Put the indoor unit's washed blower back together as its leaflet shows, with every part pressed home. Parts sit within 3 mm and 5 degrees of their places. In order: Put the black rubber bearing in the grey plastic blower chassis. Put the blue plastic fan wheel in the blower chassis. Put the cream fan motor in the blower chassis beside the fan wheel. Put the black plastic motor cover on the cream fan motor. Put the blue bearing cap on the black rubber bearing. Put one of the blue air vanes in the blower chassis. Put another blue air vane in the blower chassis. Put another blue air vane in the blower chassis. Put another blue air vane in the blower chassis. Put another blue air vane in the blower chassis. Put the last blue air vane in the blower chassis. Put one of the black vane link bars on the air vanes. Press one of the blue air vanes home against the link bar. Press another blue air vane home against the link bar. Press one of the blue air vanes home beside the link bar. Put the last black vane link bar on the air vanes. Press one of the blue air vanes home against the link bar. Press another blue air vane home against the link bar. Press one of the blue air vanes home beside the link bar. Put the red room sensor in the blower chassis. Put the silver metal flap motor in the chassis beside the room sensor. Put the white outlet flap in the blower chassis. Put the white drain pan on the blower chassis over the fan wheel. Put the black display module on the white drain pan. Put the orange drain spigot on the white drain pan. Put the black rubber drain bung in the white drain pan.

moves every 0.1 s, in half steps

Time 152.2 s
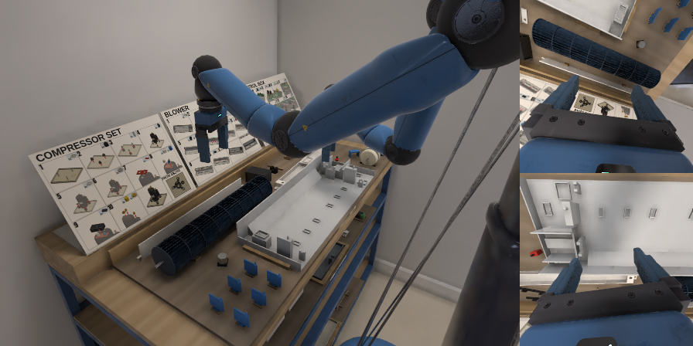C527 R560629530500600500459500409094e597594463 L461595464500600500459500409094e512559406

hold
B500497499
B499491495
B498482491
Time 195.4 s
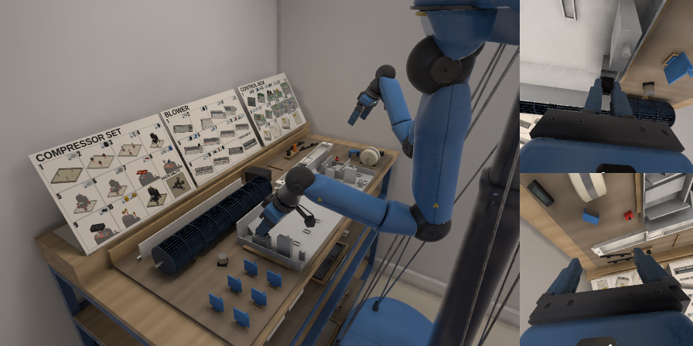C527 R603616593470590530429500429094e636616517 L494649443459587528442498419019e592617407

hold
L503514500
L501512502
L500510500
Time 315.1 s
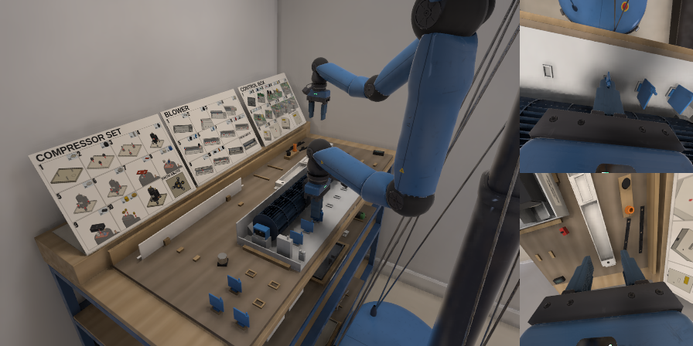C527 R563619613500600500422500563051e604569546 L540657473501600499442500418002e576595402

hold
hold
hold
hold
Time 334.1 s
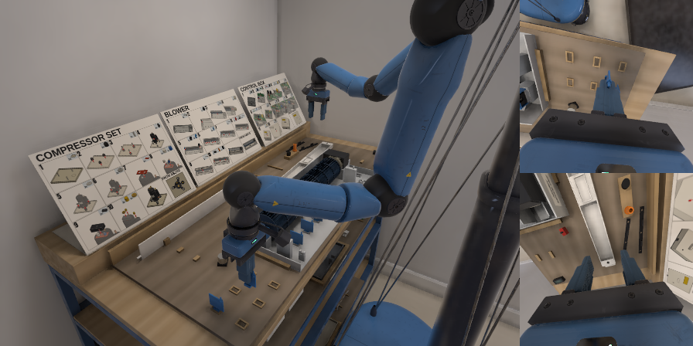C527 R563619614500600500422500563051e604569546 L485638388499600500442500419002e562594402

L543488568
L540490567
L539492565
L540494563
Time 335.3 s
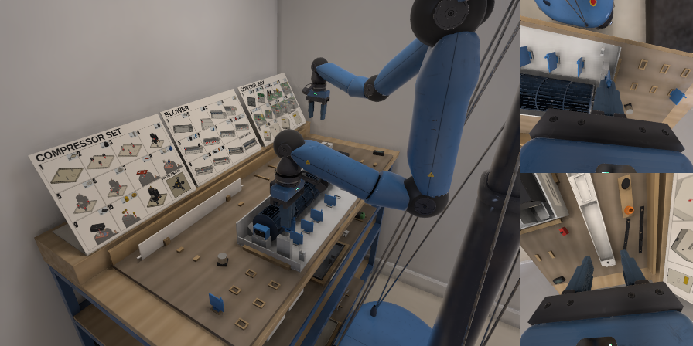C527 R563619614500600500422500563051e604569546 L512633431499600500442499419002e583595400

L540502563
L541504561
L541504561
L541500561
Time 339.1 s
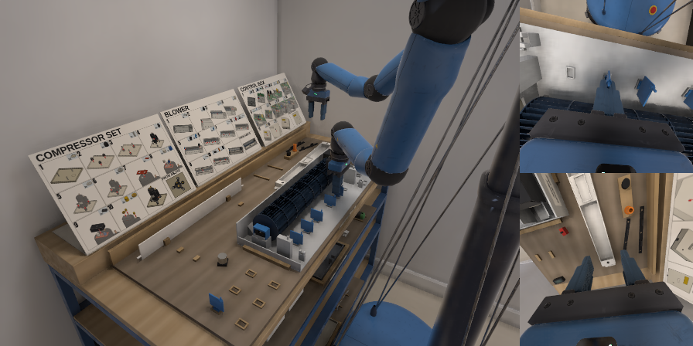C527 R563619614500600500422500563051e604569546 L565656510500600500442500419002e572591430

L500504500
L500504500
L500504500
L500504500
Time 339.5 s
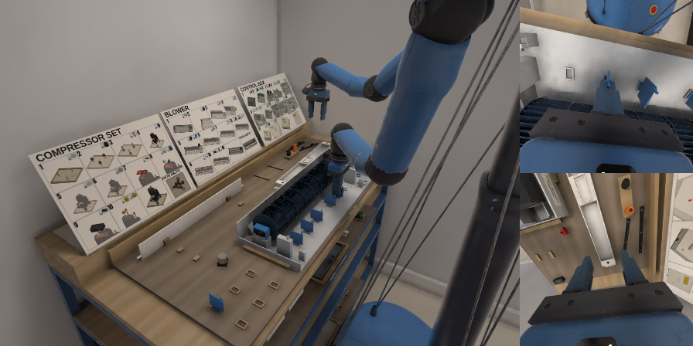C527 R563619614500600500422500563051e604569546 L565657510500600500442500419002e572591430

L502504499
L502504499
L500506500
L500508500
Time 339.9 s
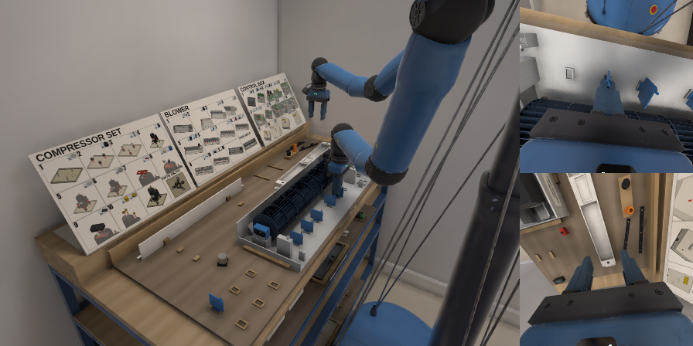C527 R563619613500600500422500563051e604569546 L565657510500600500442500419002e572591430

hold
hold
L500500500
hold
hold
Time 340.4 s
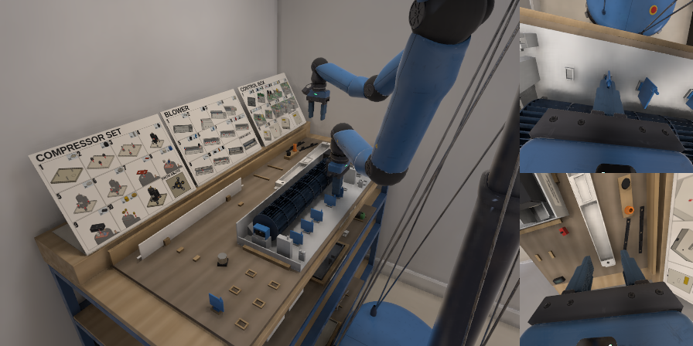C527 R563619614500600500422500563051e604569546 L565657510500600500442500419002e572591430

hold
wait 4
L500500500500500500532
hold
hold
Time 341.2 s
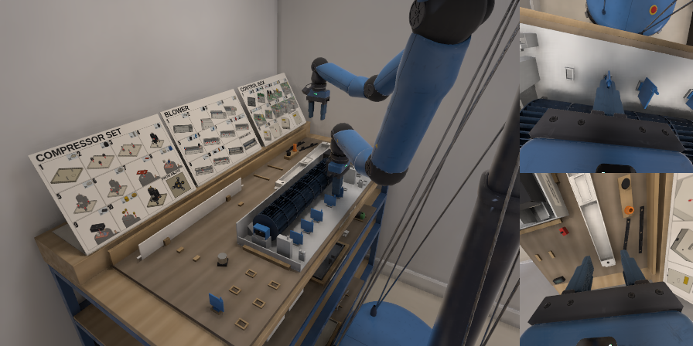C527 R563619614500600500422500563051e604569546 L565657510500600500442500419002e572591430

hold
hold
hold
hold
hold
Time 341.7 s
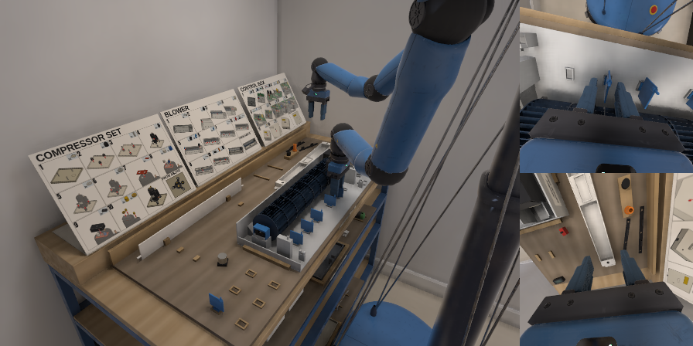C527 R563619614500600500422500563051e604569546 L565657510500600500442500419034e572591430

L502494499
L500478500
L497460500
L493442493
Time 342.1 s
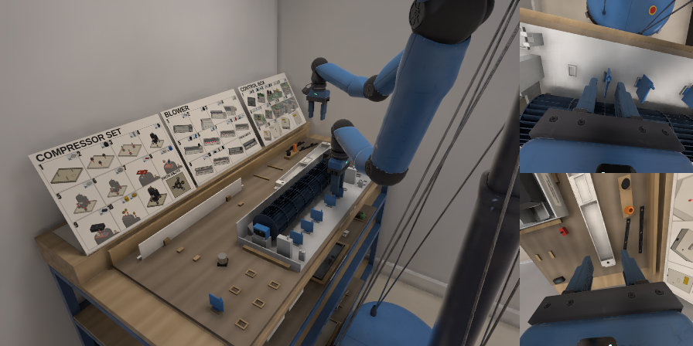C527 R563619614500600500422500563051e604569546 L565653510500600500442500419034e572591430

L487436485
L477446467
L466462453
L458482444
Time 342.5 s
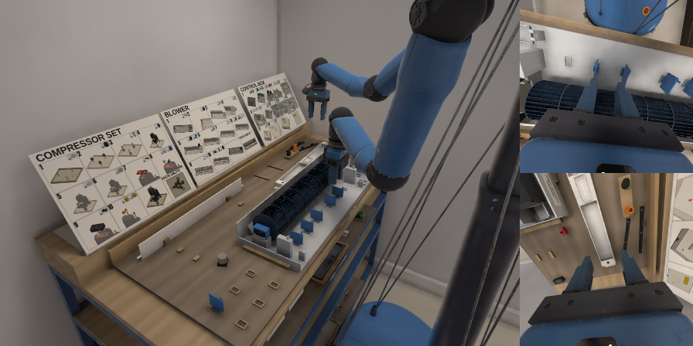C527 R563619614500600500422500563051e604569546 L560641503500600501442500419034e572593424

L454496442
L453498440
L451496442
L455494444
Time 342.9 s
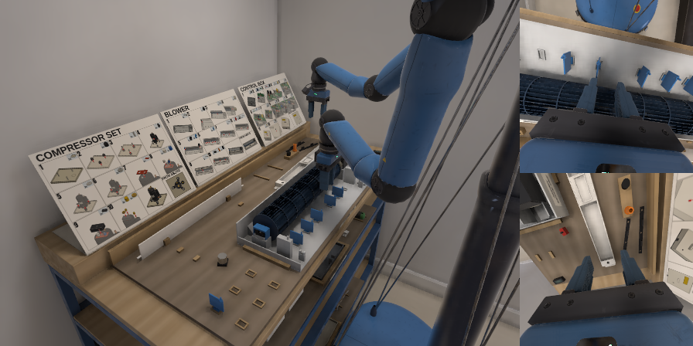C527 R563619614500600500422500563051e604569546 L550640490500600501442501419034e572594414

L458494444
L457498442
L454500439
L453500440
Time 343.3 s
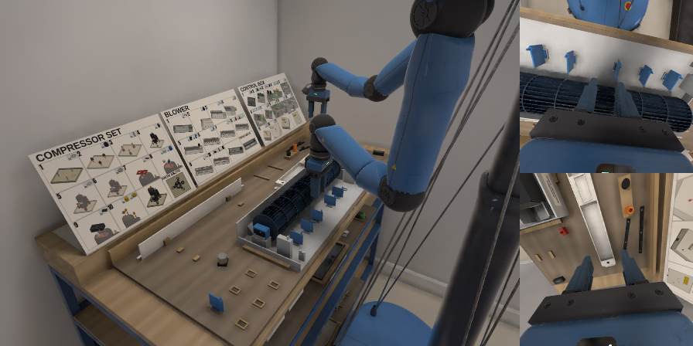C527 R563619614500600500422500563051e604569546 L540639477500600501442501419034e574595406

L452502443
L454498442
L454492442
L452492439
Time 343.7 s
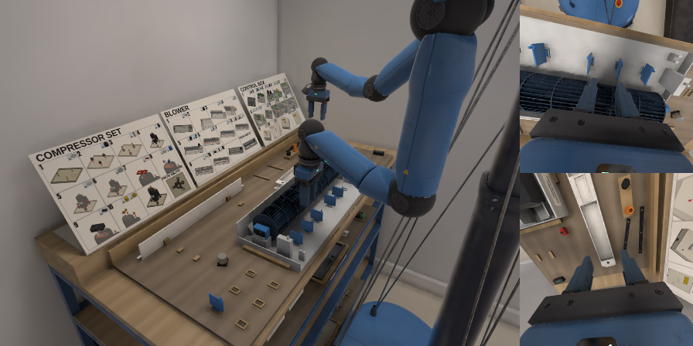C527 R563619614500600500422500563051e604569546 L529639464500600501442501419034e577595401

L452494436
L455494436
L456496438
L456496441
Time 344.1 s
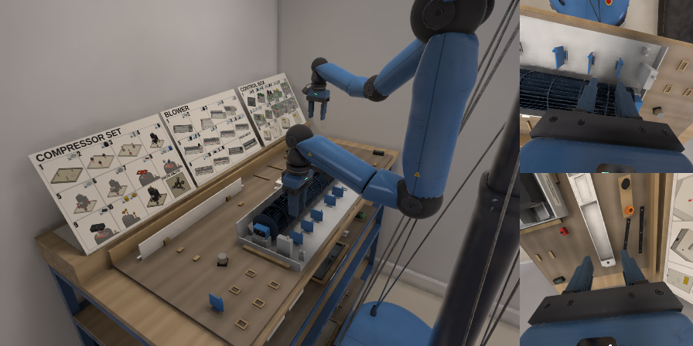C527 R563619614500600500422500563051e604569546 L519637450500600501442501419034e580595400

L455498444
L453502445
L452504446
L447502447
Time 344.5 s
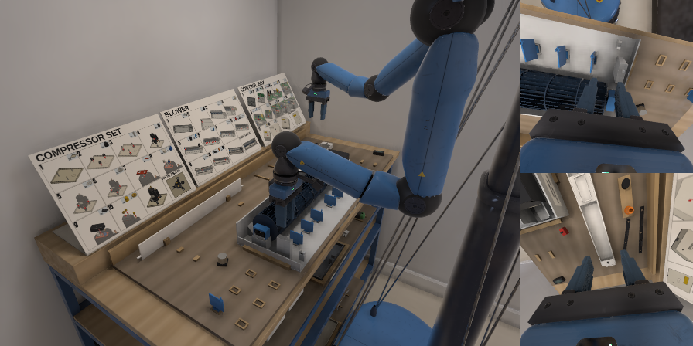C527 R563619614500600500422500563051e604569546 L509638438500600501442501419034e579595402

L446500448
L445502446
L445504443
L447502442
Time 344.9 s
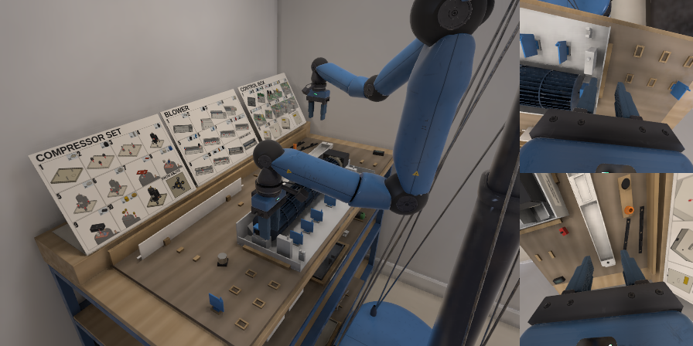C527 R563619614500600500422500563051e604569546 L497638425500600501442501419034e573595404

L448500441
L448500444
L448500444
L451500444
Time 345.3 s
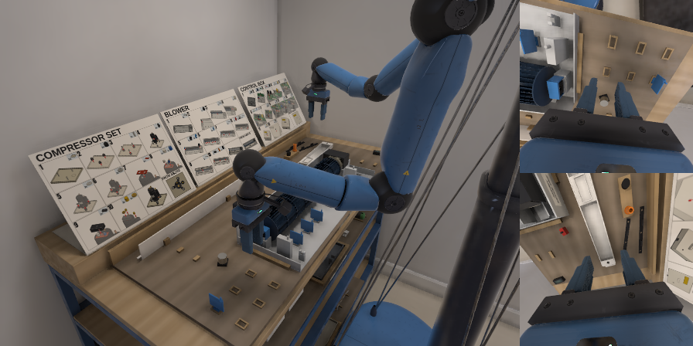C527 R563619614500600500422500563051e604569546 L486639412500600501442501419034e564594405

L452498446
L452498446
L451498444
L451500442
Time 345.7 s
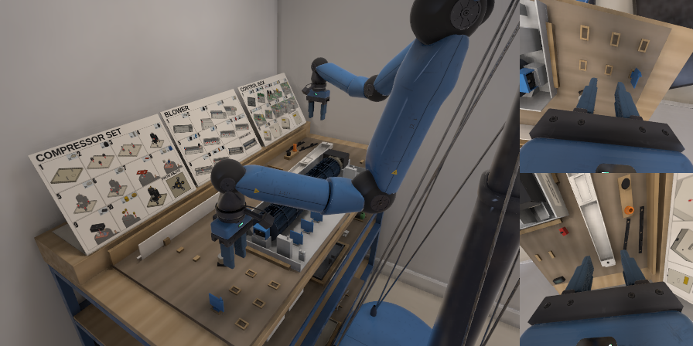C527 R563619614500600500422500563051e604569546 L475639400500600501442501419034e554593403

L453506440
L460526450
L468546462
L480560475
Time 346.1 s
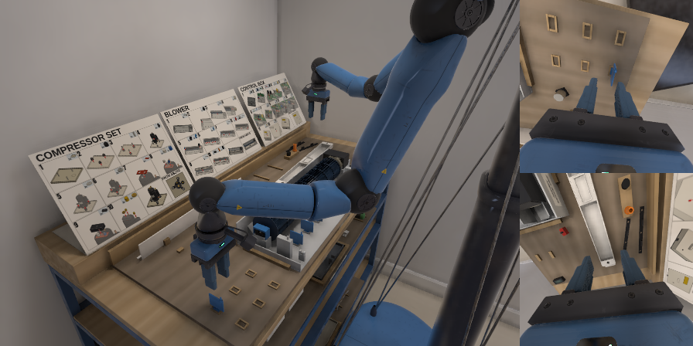C527 R563619613500600500422500563051e604569546 L466644389500600501442501419034e545590400

L488564486
L495556496
L501542502
L503522500
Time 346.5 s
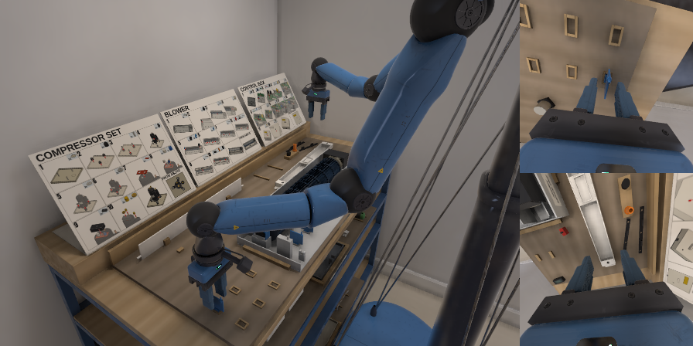C527 R563619614500600500422500563051e604569546 L464657387500600500442500419034e543589399

hold
hold
L501498502500500500466
hold
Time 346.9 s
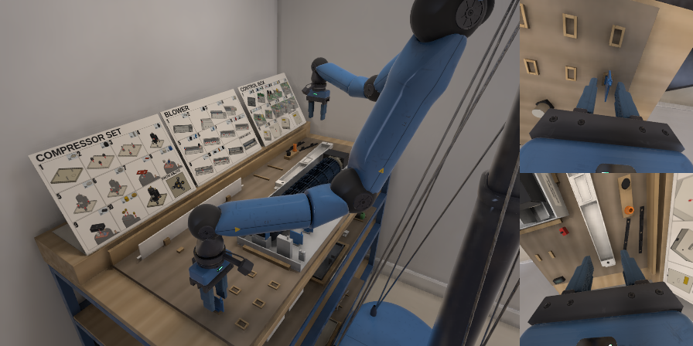C527 R563619614500600500422500563051e604569546 L465657387500600500442500419034e543589399

L500500500
hold
hold
hold
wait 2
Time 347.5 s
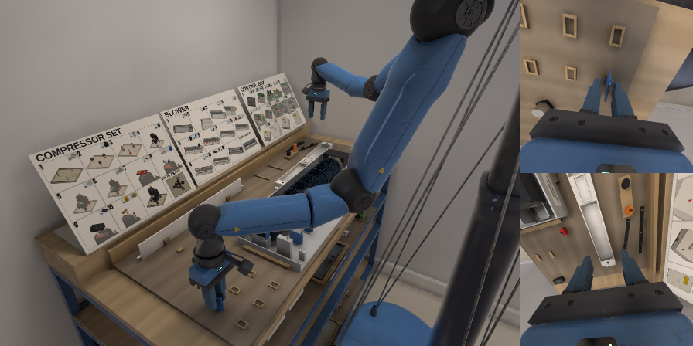C527 R563619614500600500422500563051e604569546 L465657387500600500442500419015e543589399

hold
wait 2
L500498500
hold
hold
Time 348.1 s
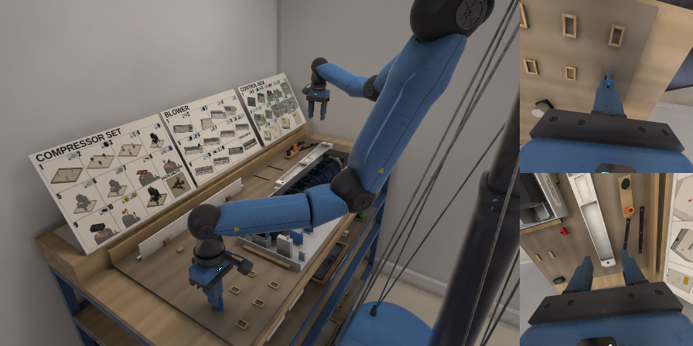C527 R563619614500600500422500563051e604569546 L464657387500600500442500419002e543589399

L500496500
L501482502
L502464503
L508446504
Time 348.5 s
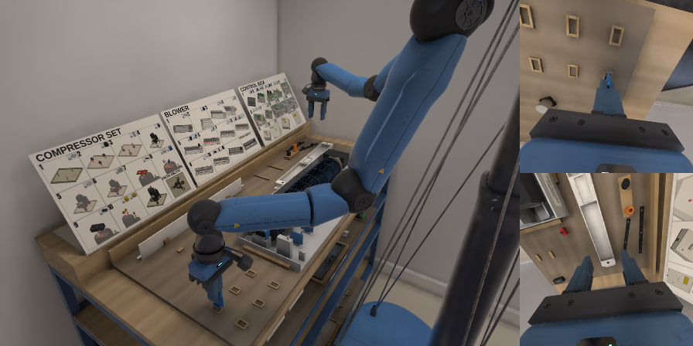C527 R563619614500600500422500563051e604569546 L464653388500600500442500419002e543589399

L518434504
L531434512
L542444521
L549466534
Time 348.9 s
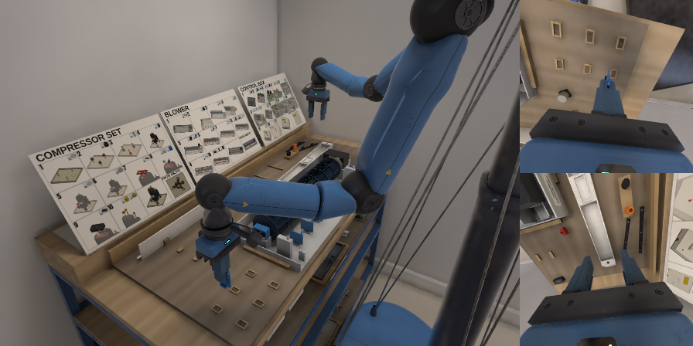C527 R563619614500600500422500563051e604569546 L469641390499600500442500419002e549591400

L551484545
L553490551
L554490552
L557492553
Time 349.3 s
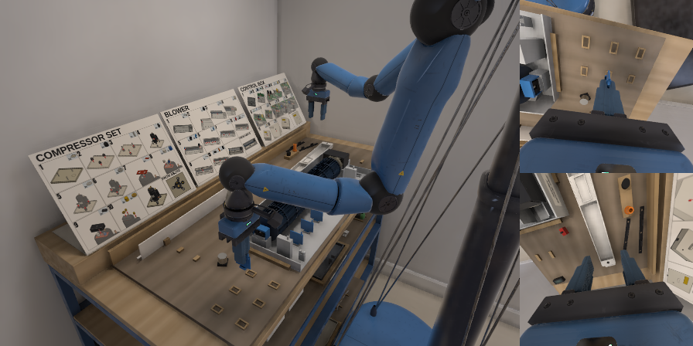C527 R563619614500600500422500563051e604569546 L481637400499600500442500419002e561594403

L556494551
L555494549
L553494551
L553494551
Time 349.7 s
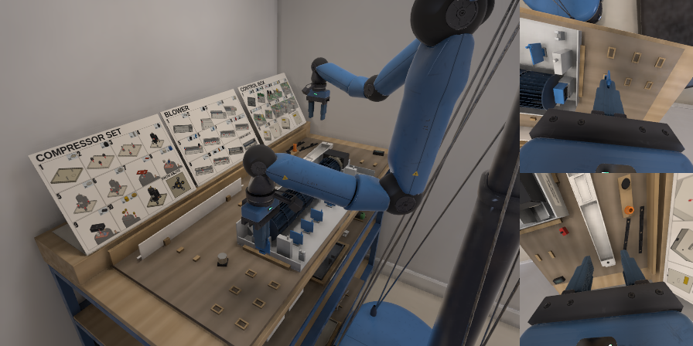C527 R563619614500600500422500563051e604569546 L494635413499600500442500419002e572595404

L555492549
L558490550
L558492550
L554494555
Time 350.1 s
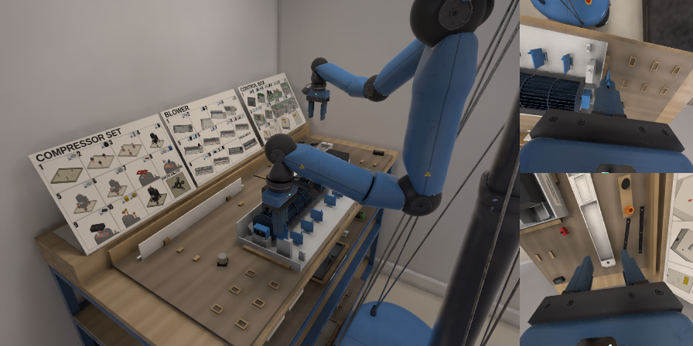C527 R563619614500600500422500563051e604569546 L507633424499600500442500419002e581595402

L549498558
L547502560
L543502560
L541504561
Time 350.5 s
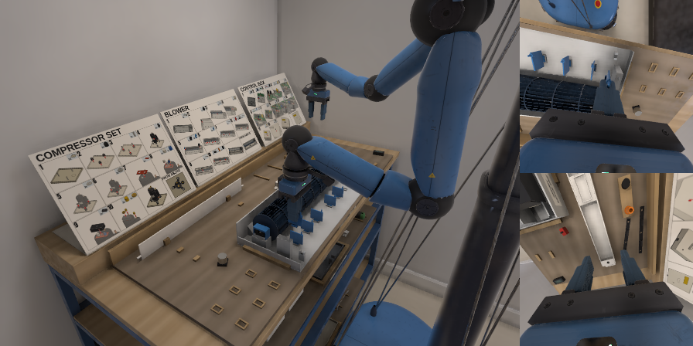C527 R563619614500600500422500563051e604569546 L518633437499600500442499419002e584594398

L540502563
L541502564
L544500565
L544500565
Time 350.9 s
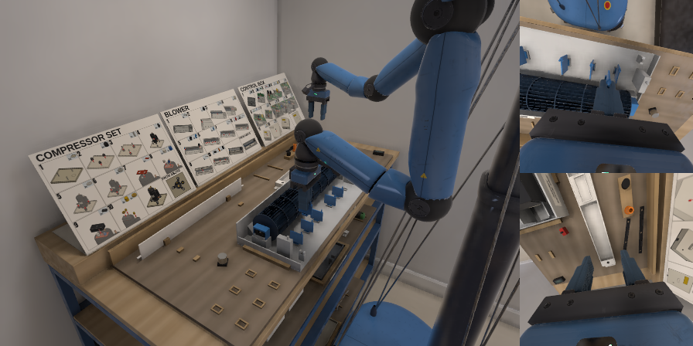C527 R563619614500600500422500563051e604569546 L527633451499600500442499419002e582595397

L541502564
L538504564
L537504562
L538504561
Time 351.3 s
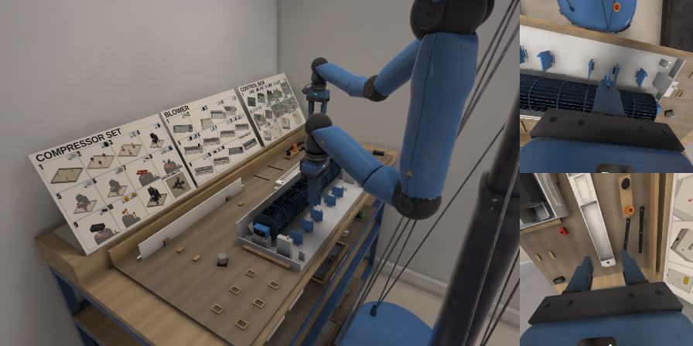C527 R563619614500600500422500563051e604569546 L536634465499600500442500419002e577595400

L544504562
L546502561
L547500560
L546500561
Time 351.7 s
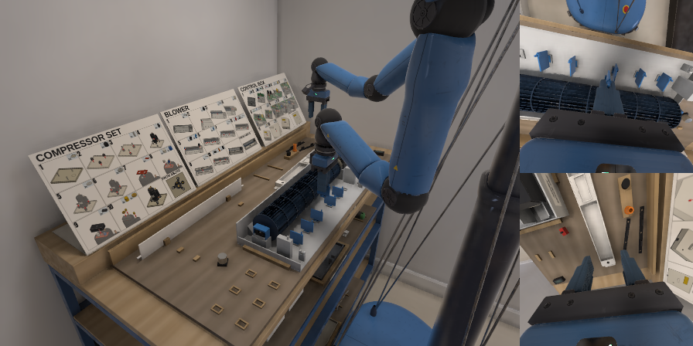C527 R563619614500600500422500563051e604569546 L546635478499600500442500418002e574595406

L544502562
L545504564
L545504564
L544502562
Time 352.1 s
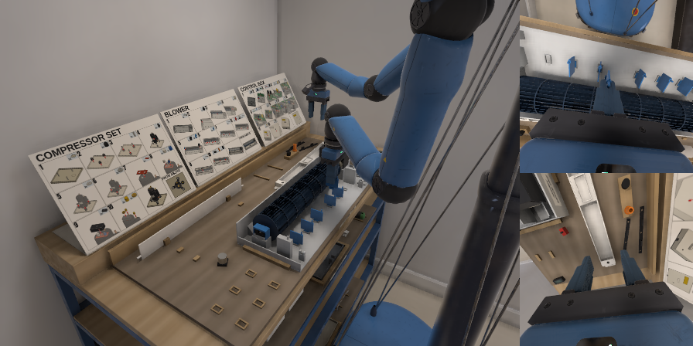C527 R563619614500600500422500563051e604569546 L555636491499600500442500419002e572594416

L540502560
L540502560
L541500561
L541502564
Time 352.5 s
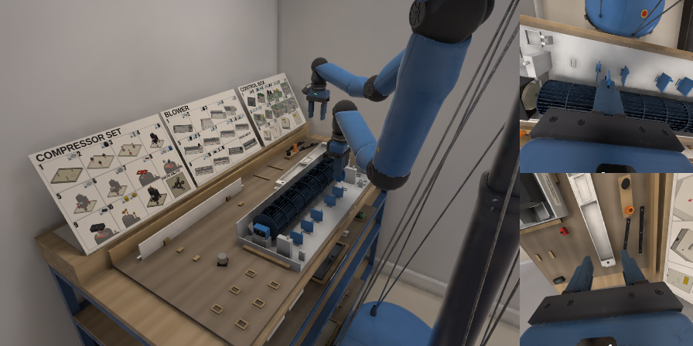C527 R563619614500600500422500563051e604569546 L565636506500600500442500419002e572592428

L541506564
L538518561
L535532556
L527542542
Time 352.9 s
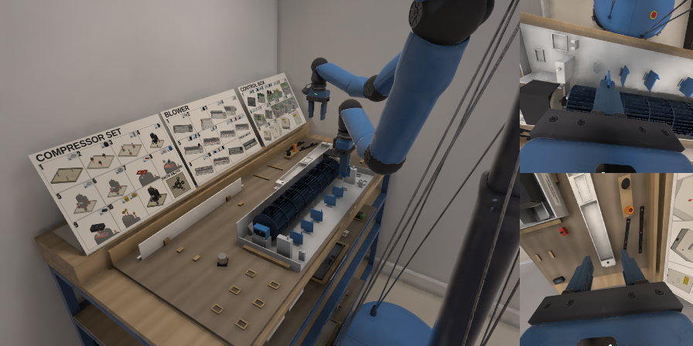C527 R563619614500600500422500563051e604569546 L573641520500600500442499419002e574588440

L519546526
L508546511
L501542504
L500536500
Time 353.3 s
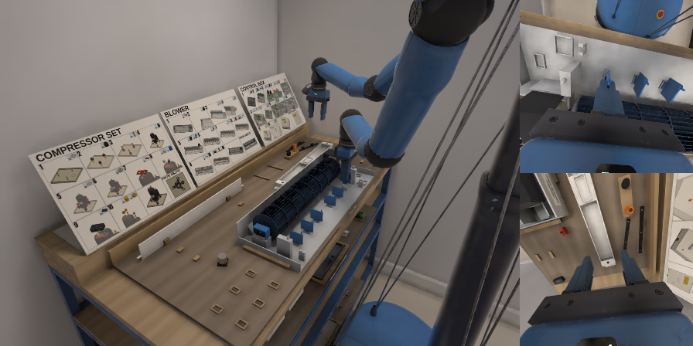C527 R563619614500600500422500563051e604569546 L576651524500600500442500419002e575586444

L500526500
L500514500
hold
hold
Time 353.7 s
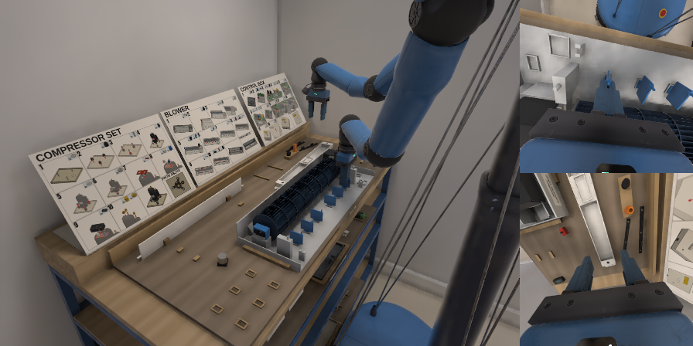C527 R563619614500600500422500563051e604569546 L576655524500600500442500419002e575586444

hold
L499500498
hold
L500502497
L500504497
L500506497
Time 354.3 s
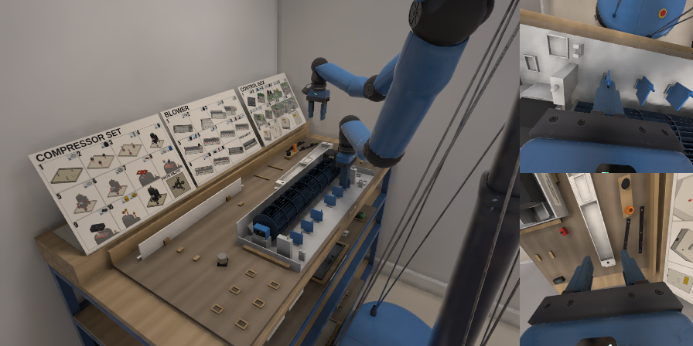C527 R563619614500600500422500563051e604569546 L576655523500600500442500419002e575586444

L499506498
L500506500
L500506497
L500504497
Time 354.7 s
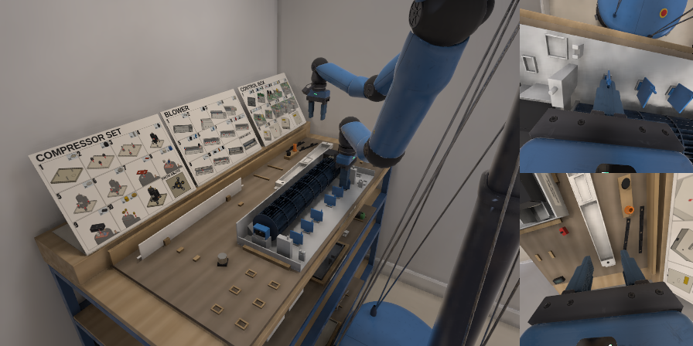C527 R563619614500600500422500563051e604569546 L576656524500600501442500419002e575586444

L500504497
L500506497
L499506498
L499508498
hold
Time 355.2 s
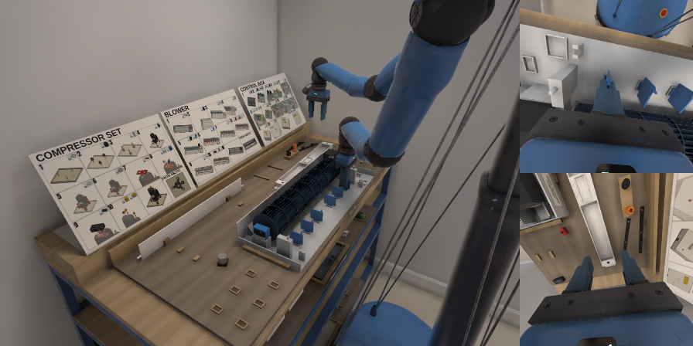C527 R563619613500600500422500563051e604569546 L576656524500600501442500419002e575585444

hold
L498500501
hold
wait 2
L500500500
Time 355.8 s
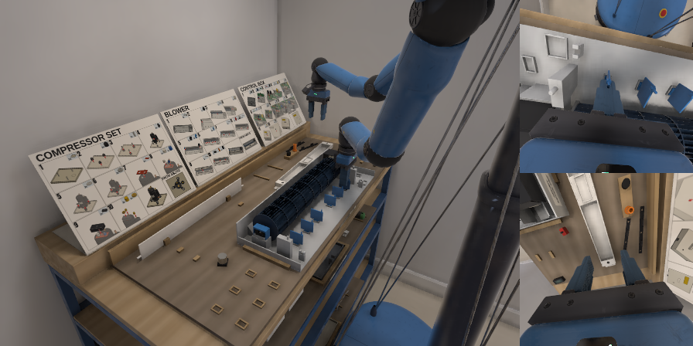C527 R563619613500600500422500563051e604569546 L576656524500600500442500419002e575586444

hold
hold
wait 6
L500500500500500500532
hold
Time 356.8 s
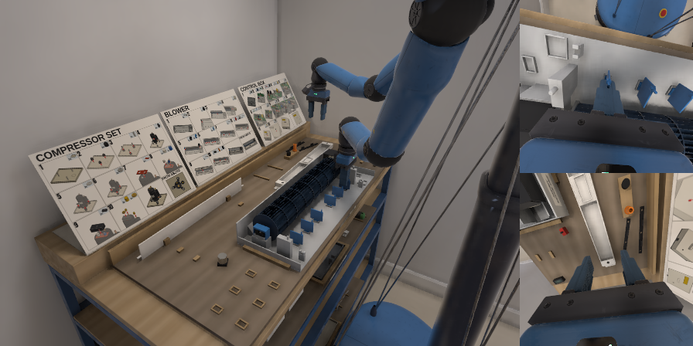C527 R563619614500600500422500563051e604569546 L576656524500600500442500419002e575586444

hold
hold
hold
hold
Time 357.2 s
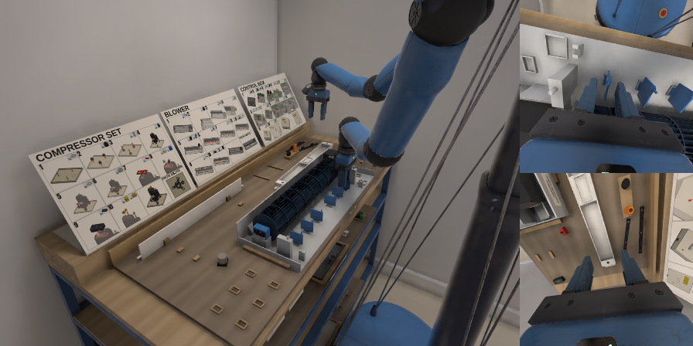C527 R563619614500600500422500563051e604569546 L576657524500600500442500419034e575586444

R500498500500500500503 L502488499
R500496503 L503466500
R500494507500502500500 L500442497
R501490509500502500494 L494422487
